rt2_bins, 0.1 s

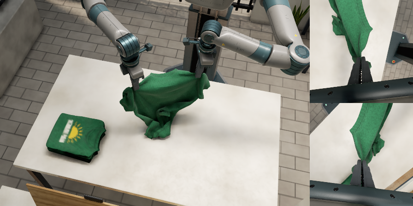R 675 -128 285, -4 5 -100, 67 74 1, 3. L 507 99 281, 2 -7 -100, -90 -43 2, 3. Base. Camera 1409 251 1405, -51 -20 -84, -37 93 0

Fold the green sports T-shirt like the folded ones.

0 123 129 141 129 129 115 254 133 135 141 126 127 121 254 128 128 128
